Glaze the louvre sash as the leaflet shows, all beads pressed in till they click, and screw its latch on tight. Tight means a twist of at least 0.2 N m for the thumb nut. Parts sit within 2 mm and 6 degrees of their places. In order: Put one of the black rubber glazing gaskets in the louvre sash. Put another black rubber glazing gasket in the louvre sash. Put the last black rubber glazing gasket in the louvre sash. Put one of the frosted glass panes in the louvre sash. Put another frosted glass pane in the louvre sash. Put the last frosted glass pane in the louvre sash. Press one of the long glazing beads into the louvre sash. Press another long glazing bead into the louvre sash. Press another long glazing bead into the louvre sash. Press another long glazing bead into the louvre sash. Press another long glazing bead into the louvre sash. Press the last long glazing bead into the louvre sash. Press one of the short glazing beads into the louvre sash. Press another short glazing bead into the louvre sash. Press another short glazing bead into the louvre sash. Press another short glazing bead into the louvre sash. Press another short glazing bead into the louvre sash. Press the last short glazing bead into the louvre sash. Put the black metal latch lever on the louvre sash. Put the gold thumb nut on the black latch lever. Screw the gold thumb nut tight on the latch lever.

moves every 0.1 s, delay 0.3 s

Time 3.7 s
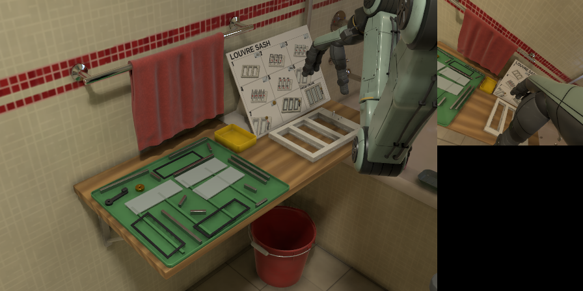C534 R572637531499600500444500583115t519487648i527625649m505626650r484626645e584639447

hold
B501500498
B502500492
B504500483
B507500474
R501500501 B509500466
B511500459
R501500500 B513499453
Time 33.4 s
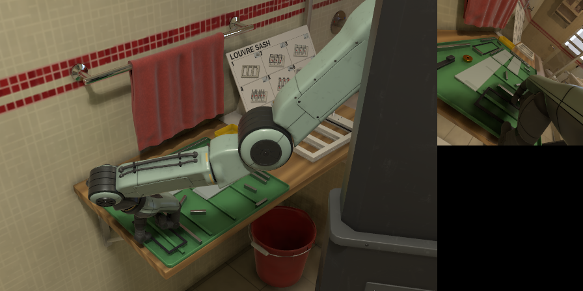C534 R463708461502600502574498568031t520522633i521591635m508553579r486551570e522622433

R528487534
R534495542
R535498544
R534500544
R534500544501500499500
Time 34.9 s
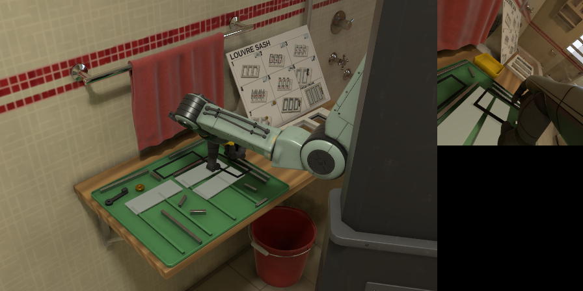C534 R508696518503600501574497567031t521522633i521591635m508554578r486551569e558638447

R535499543
R537499542
R539499539501500499500t499502499
R540499536501501498500
R543499534501501498500
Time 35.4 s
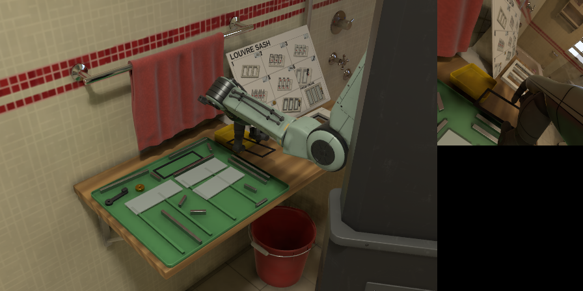C534 R527696541504600500574497567031t521522633i521591635m508554578r486551569e563638454

R546499532501501497500
R547498530
R546498528501501498500
R546498527501501497500
R546498527
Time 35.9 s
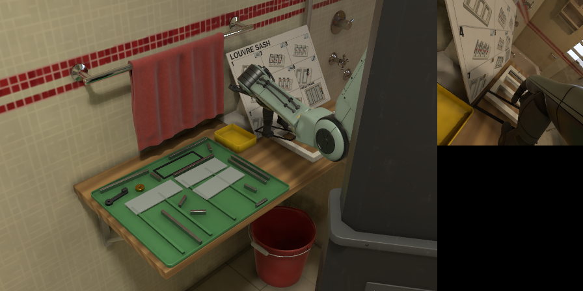C534 R550695560507600500575495566031t521522632i521590635m508554578r486551569e568637461

R545499526500501498500
R542501523500501497500
R533506518
R522513511
R510514506
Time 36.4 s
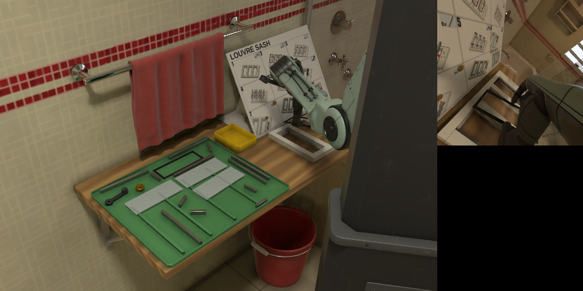C534 R575695574510599499576493565031t521522632i521590635m508554578r486551569e574636468

R502511502
R499507500
hold
hold
hold
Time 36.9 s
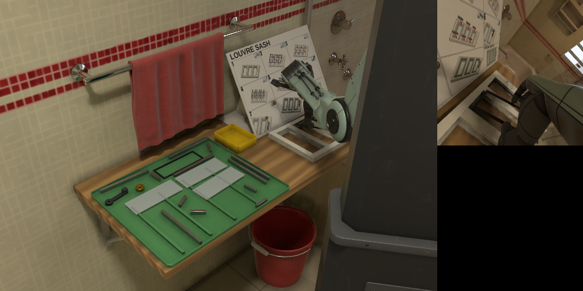C534 R583700578512599500575491565031t520522632i521590635m508554578r486551569e576634473

R501502501506499502500
R502504501510498503500
R502506500507499502500
R501505500502500500500
R499504500499500499500
R496502500
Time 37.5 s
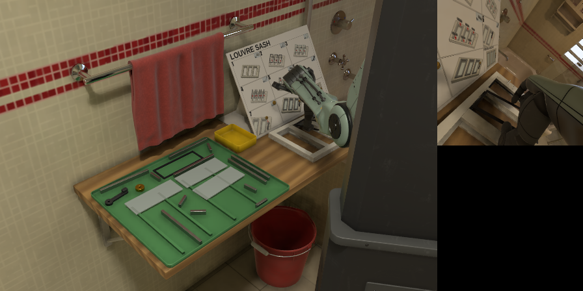C534 R584702579510599507575488565031t520522632i521590635m508554578r486551569e577636469

R497502500497501502500
R499504501495501504500
R501505502495501503500
R500505502497501502500
hold
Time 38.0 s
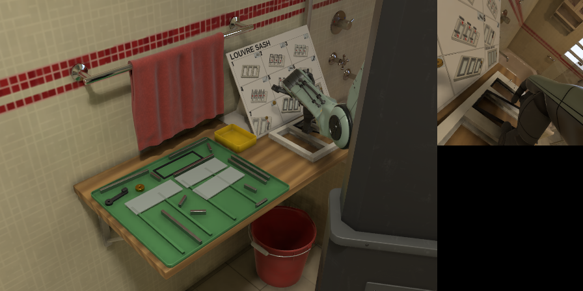C534 R583704579509599507575489565031t520522632i521590635m508554578r486551569e577636469

R499500501499500501500i501497499
hold
R500500501500500500500
Ri500498499
R500500500t500501500i500499500
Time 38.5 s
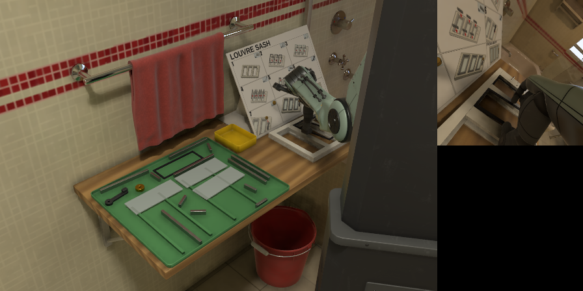C534 R582705579505600501576495565031t520522632i521590635m508554578r486551569e577634473

R500498500t500500501i500501501
R500488498500499500500t500499502i500501502
R499479494500497501500t499498503i499502503
R498480487499494502500t500498502i499502501m500499505r500498505
R498485482499491503500m500499508r500499506
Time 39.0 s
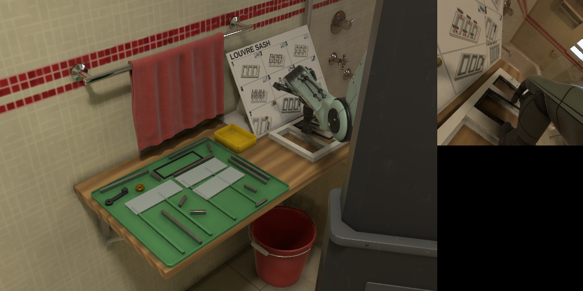C534 R582705579505600501576495565032t519521633i522590635m508554578r486551569e577634473

R498490484499492503500t501499500i500501500m500499509r500499507
R499494489499495502500i500501500m500500506r500499506
R499497495500497501500
R499500498500499501500m500500502
Rr500500501
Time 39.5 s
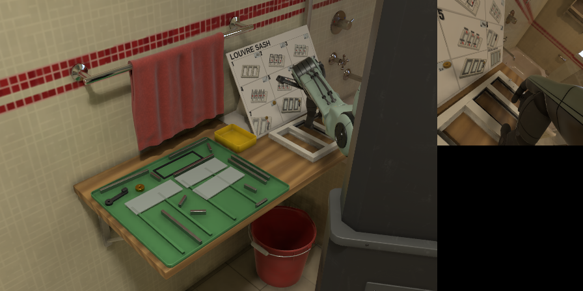C534 R581696573501600501568498573035t520519635i521593637m508553586r487549575e580638463

hold
R499500500
R488500496500496500500
R475501491500491500500
R463501487500487499500
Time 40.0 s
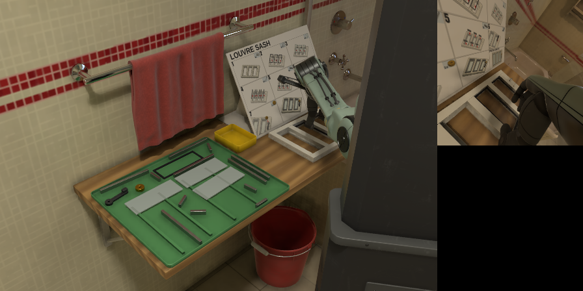C534 R581695571500600501567499575035t520519635i521593637m508552589r487548579e580639461

R456501484501485499500
R454500482501484500500
R454500482500484501500
R453501481500484501500
R452502481501483500500
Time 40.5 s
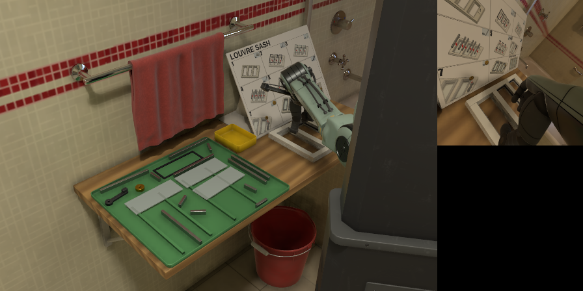C534 R564696565501600502550498587035t520519635i521593637m508552590r487548579e578640455

R452502481501483500500
R452500482500483501500
R452500482500484501500
R452501483500484501500
R452502481500483501500
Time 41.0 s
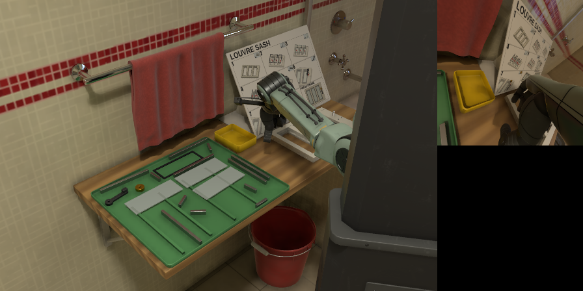C534 R537696555501600504520496598035t520519635i521593637m508552590r487548579e577642448

R452501480501483501500
R453501481501484501500
R454501482500484501500
R454500482500483501500
R453499482500483502500
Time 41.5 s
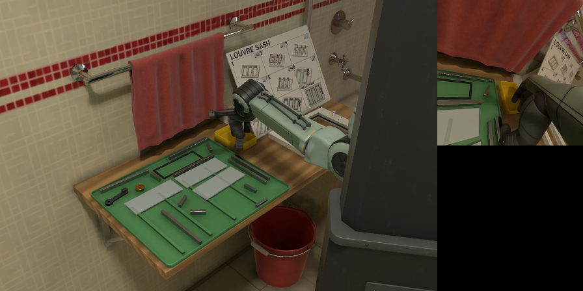C534 R511697545500600505489495599035t520519635i521593637m508552590r487548579e574642446

R453501482500483501500
R452501483500483501500
R452501484500484502500
R453501485500484502500
R456501485500484501500
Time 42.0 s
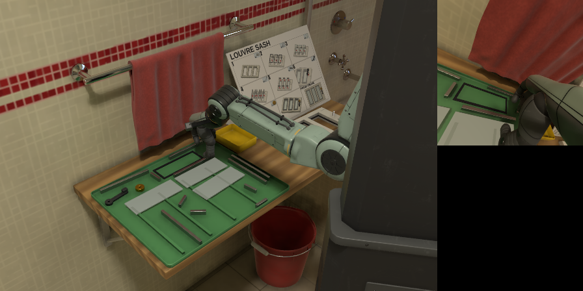C534 R485697535498600506458494591035t520519635i521593637m508552590r487548579e567640448

R461501485500486501500
R473507489500490502500
R484514494500494502500
R493515498500498501500
R498511500
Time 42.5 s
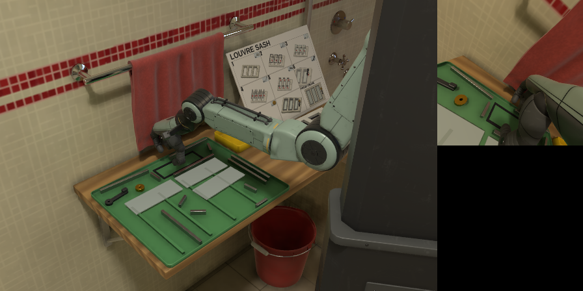C534 R462698527496600505435493576035t520519635i521593637m508552590r487548579e557637453

hold
R500501501
hold
R500500500
hold
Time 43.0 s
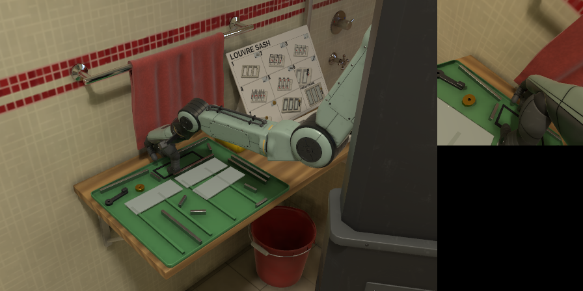C534 R459704526495600505432493573035t520519635i521593637m508552590r487548579e554636454

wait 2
R500506500
R500512500
R500513500
R501511500
R502507501
R504503503
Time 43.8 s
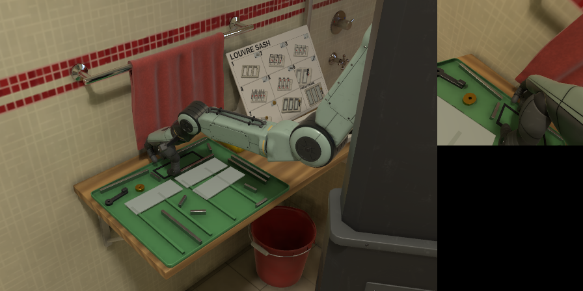C534 R459707526495600505432493573035t520519635i521593637m508552590r487548579e553635454

R507501506
R510501509
R511500511
R511500511
R512501510t501499500
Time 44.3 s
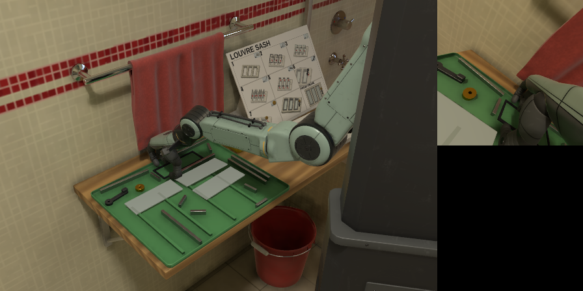C534 R460710527495600505432493573035t520519635i521593637m508552590r487548579e554635455

R511501509
R509500508
R507500507
R504500504
R501500501t499500500
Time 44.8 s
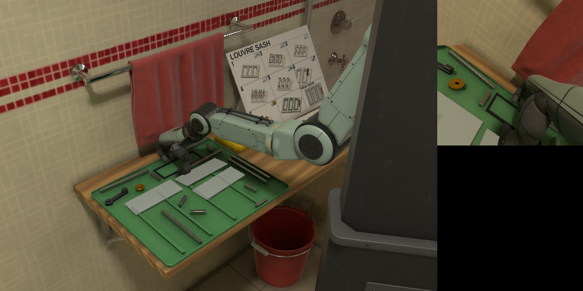C534 R466710532494600505432493573035t521519635i521593637m508552590r487548579e556636456

R498499500
R497499499500500499500t499500501
R497501500498500497500
R497503501496500496500
R498505501497500497500
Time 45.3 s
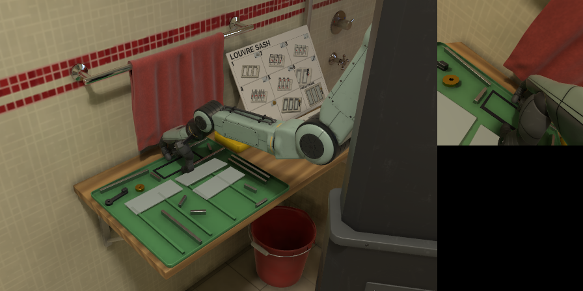C534 R468710535495600505433493573036t521518635i521593637m508552590r487548579e557636457

R499505501498500498500
hold
hold
R501505499t501501500
Ri500501501
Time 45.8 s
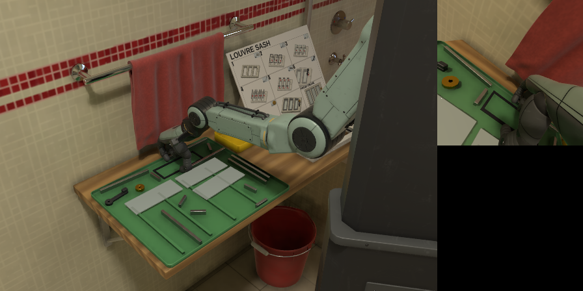C534 R467711535500600500432500574036t520518635i521593637m508552590r487548579e553634460

hold
hold
hold
hold
Rt501500500i499501501
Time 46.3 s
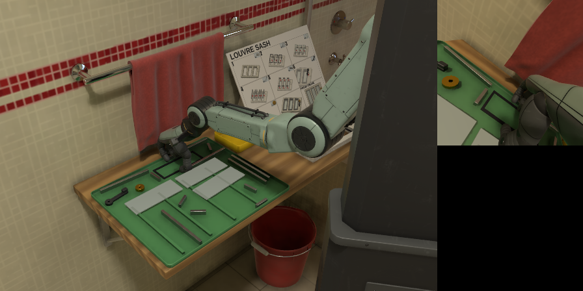C534 R467711535500600500432500574035t520519635i521593636m508552590r487548579e553634460

hold
hold
Rt501502497i500499497
Rt502506494i502495494
hold
